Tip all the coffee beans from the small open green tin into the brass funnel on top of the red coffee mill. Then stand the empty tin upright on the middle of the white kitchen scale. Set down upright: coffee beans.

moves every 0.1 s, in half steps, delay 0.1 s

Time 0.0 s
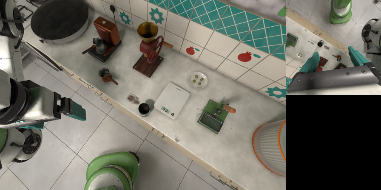C570 R448585266500600500402500481094e404563328

hold
R504510503498498502500
R507524509493496503500
R513542520488492502500
R518558529481486503500
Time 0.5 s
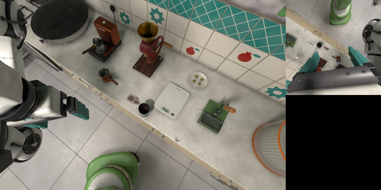C570 R450590268498600495402497478094e403567332

R523574534477482507500
R527584536475480507500
R529590536475478507500
R529594538477476507500
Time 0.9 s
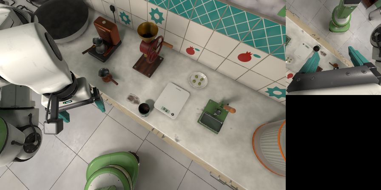C570 R455607275495597477407487465094e400585340

R531594539479474505500
R531592539479474503500
R531590537479472503500
R533592539482470501500
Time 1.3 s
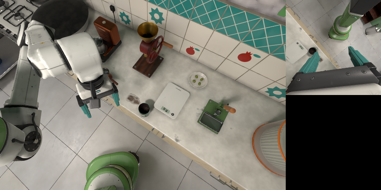C570 R462627284497592461416477451094e394605345

R535594539484470500500
R535596537484468496500
R537598536487468494500e463600493
R536598533489468490500e464600487
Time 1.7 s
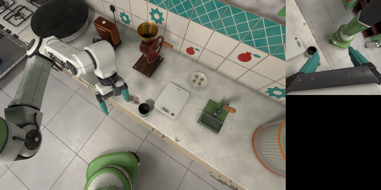C570 R468645291507587451427471438094e389620346

R538598534494468487500e458596480
R537598536497470481500
R538596534497472477500
R538600532500474474500
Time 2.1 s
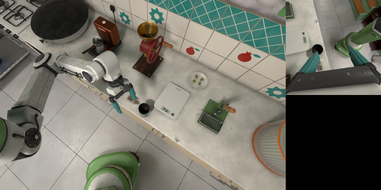C570 R477669298530581450440475424094e378646339

R538598532504476470500
R538598530507478467500
R535590527508482469500
R529578524508486473500
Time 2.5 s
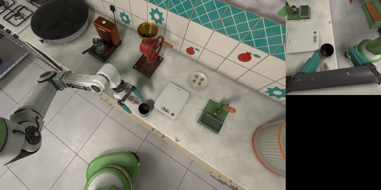C570 R485690304554573458448489415094e370667327

R521562519507490477500
R514546516507494483500
R508528511505496491500
R503512507503498496500
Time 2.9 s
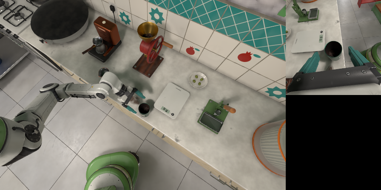C570 R488700307565567464452499412094e367677318

hold
hold
R500502500
R502516498
R505534495e504522484
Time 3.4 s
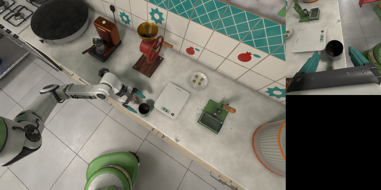C570 R489701307565567464452500412094e366677317

R511556492
R518568488
R522566489
R524556487
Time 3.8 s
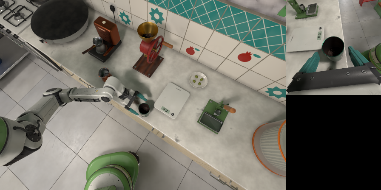C570 R491713305565567464452500412094e369683313

R522540489
R516528490500500500462
R511518493
R507510495
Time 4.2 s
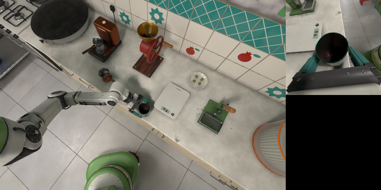C570 R495721303565567464452500412094e373686311

hold
R500500498
hold
hold
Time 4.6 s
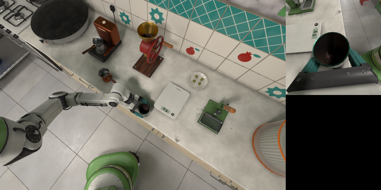C570 R496722303565567464452500412075e373686311

hold
hold
hold
hold
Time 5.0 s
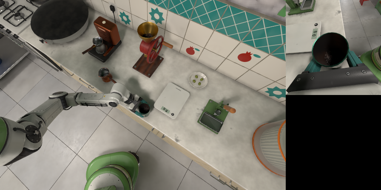C570 R496722303565567464452500412072e373686311

R500478502
R501454504500498500500
R503422508500492500500
R504402515500486500500
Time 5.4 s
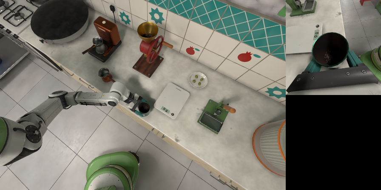C570 R496716303565567465453499412072e373684313

R506412517500484500500e507490511
R506438515500488498500
R505468509500494498500
R502488502
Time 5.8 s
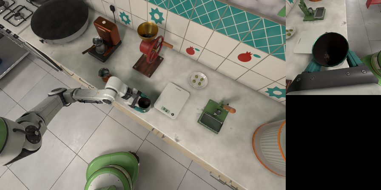C570 R497700307569567472462500408072e374682315

hold
hold
R501482506500494500500
R502462514500490500500
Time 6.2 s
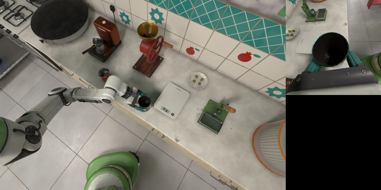C570 R497699307569567472462500407072e375682316

R505440525500484500500
R507422537500478500500
R510410546495474503500
R513404550493472505500
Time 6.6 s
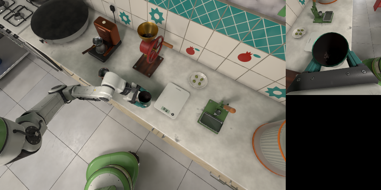C570 R498685313572567481475499403072e378677321

R516400557491472505500
R518402561492472503500
R517408567487472504500
R514412569485470506500
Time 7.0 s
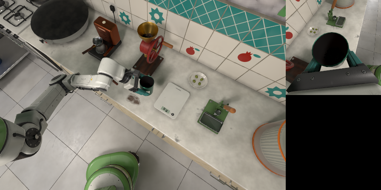C570 R502664326572569491496492400072e385664332

R512416570481470505500
R512420572479470505500
R513426579477468503500
R515428581477468503500
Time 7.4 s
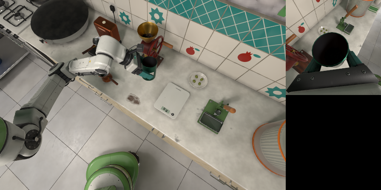C570 R505647341570571497518478404072e391649340

R515434579477468503500
R516438575478470501500
R514450571476470499500
R515462567474470496500
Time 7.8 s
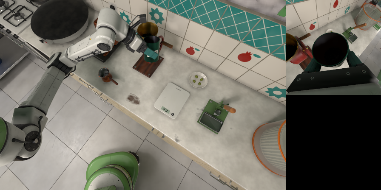C570 R508634358569572500540462416072e397638343

R516472559474472496500
R515476553473474494500
R512484544471476492500
R509492536469480492500
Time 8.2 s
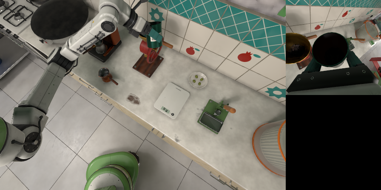C570 R511628370572570500553445436072e402633344

R507496523467486489500e515512496
R506496515465490487500
R501498508464494487500
R499496506464498487500
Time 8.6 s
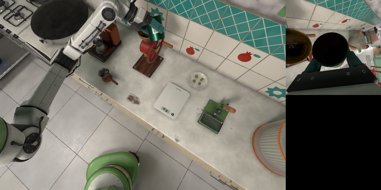C570 R512627375577562490553427457072e404636343

R497498506464500487500
R497498508464500487500
R497498508464500487500
R497498508464500487500
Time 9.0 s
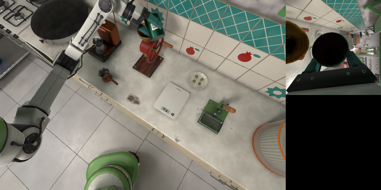C570 R512627376583550475546413479072e405639342

R497500506464500487500
R497500506464500487500
R499502506464500487500
R497502508465500487500
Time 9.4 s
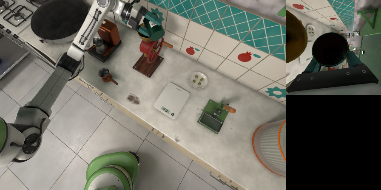C570 R511627378587535465538407501072e406641341

R497500510469500488500e513516494
R497498510471500490500e513514494
R497500508475500492500
R497498508479500493500
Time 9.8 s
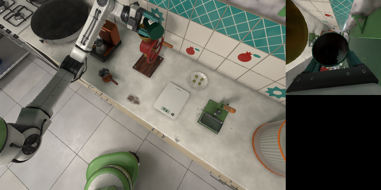C570 R511627380589517458529408525072e409645340

R497498508481500493500
R497498506483500493500
R497498506483500493500
R497496508483500493500
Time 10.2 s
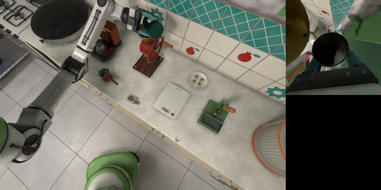C570 R510627381590506456525411538072e410646339

R497496508485500494500
R497494508485500494500
R497494510483500493500
R495494509483500493500
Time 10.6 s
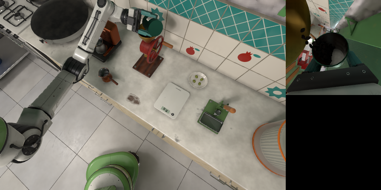C570 R509626383590497456521415548072e411646339

R495492507483500493500
R497492508483500493500
R497494508485500494500
R497494506487500494500
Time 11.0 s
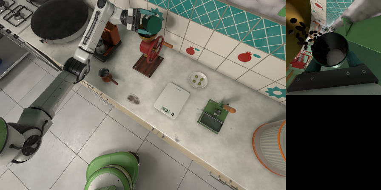C570 R509625385589487457517421559072e411647339

R497496504492500497500
R500498500
hold
hold
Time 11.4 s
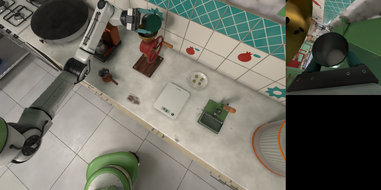C570 R508625386589483458515424563072e411647338

hold
hold
hold
hold
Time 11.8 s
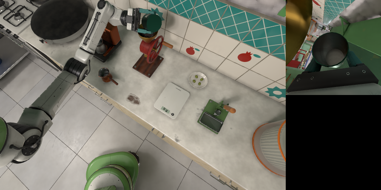C570 R508625386589483458515424563072e411647338

hold
R505498495508498503500
R510498487515496506500
R515498480523494509500
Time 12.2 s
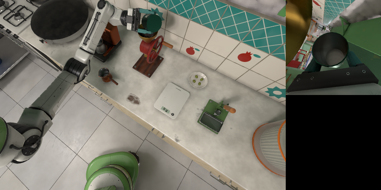C570 R509624385590486458516422560072e411648338

R518502476529492510500
R520506473533492513500
R521508469534492515500e486516496
R521510467534490515500
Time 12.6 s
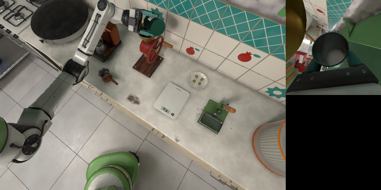C570 R512625381592500461520413546072e408650338

R523514465534490515500
R523518465532492517500
R523522465532492517500
R523524463534492517500
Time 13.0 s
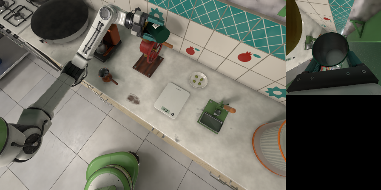C570 R517628374593520470528407524072e405652338

R523524463534490519500
R521528465532490519500
R521532465532492519500e507506495
R523536465531492521500
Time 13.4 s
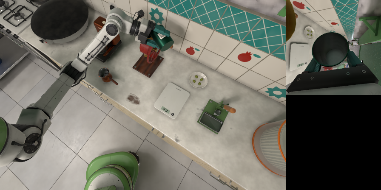C570 R522635365590540485541409502072e404654337

R525536463531492521500
R523536463531490521500
R523538463531490521500
R523540463531492523500
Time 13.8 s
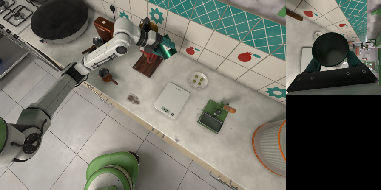C570 R528643357583555502555418484072e408654336

R523544463531492523500
R521546465529490522500
R519546464529492522500
R519548466529492524500
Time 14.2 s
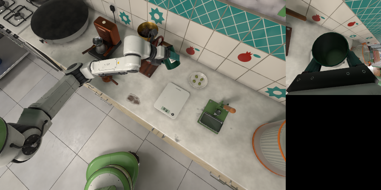C570 R532653350572566521569433472072e415653335

R519552466529490524500
R519554468529490524500
R516554470529492526500
R514552472527492526500
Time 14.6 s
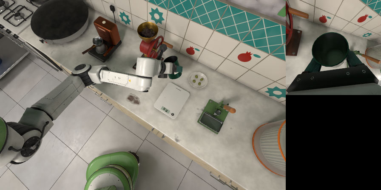C570 R536664343558571540581454464072e425652332

R514554472527490526500e555478486
R514562470527490526500e556460490
R514572470527492526500e561450486
R512586469524492528500e568452477
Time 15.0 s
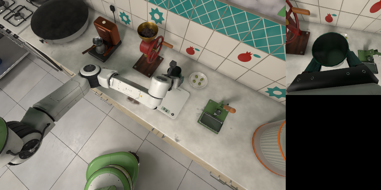C570 R539675338543572555590475463072e434648330

R512596471523492525500e574462466
R514602474518494519500e566482459
R513602480508496511500e551504457
R510594485503500505500e531526464
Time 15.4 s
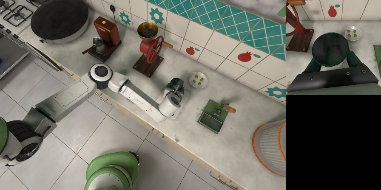C570 R542698331526567570594498466072e451641321

R506580489
R503562492500500500500
R505544495
R501532496
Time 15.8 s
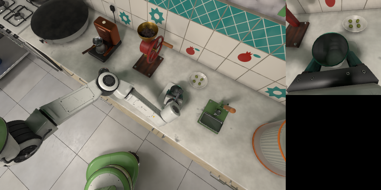C570 R544713330525567570594500467072e454648316

R500522498
R500512498
R500504498
hold
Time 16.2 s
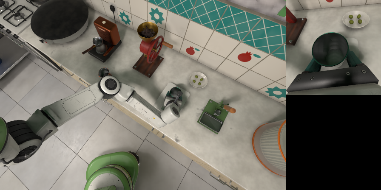C570 R544718329525567570594500467072e454649314

hold
R500500500500500502522
hold
hold
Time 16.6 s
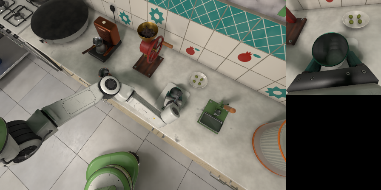C570 R544718329525567570594500467072e454649314

hold
R500500500
hold
R497496493
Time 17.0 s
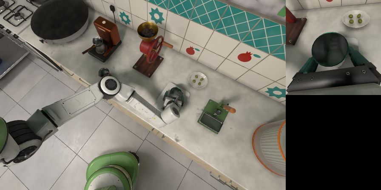C570 R544718329525567570594500467094e454649314

R492492483
R488484468
R484476453
R482464443e507472507
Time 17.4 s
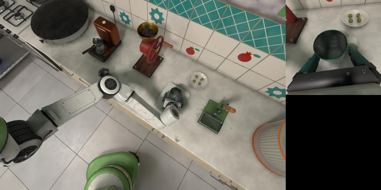C570 R542716324525567570594500467094e454649315

R477454436e513454508
R475444434500500500500e517442507
R477438438e520440503
R481442449e518446501
